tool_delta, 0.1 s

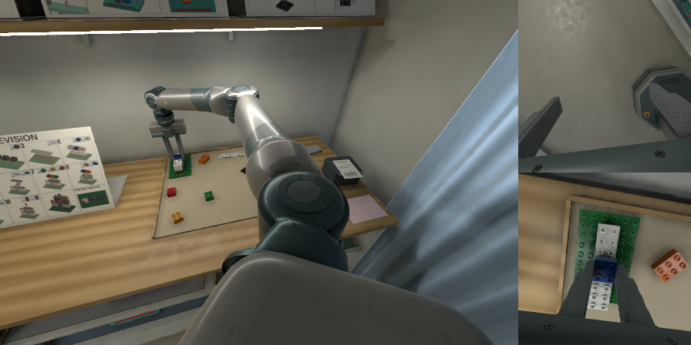R -366 511 689, -1 100 0, 96 1 27, 30. L -568 152 -417, 0 100 0, 30 0 95, 128. Base. Head -72 41. Camera 577, 0 66 75, 100 0 0

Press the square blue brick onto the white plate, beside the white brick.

R499498498500500500470 L499500500500500500500 B500500500
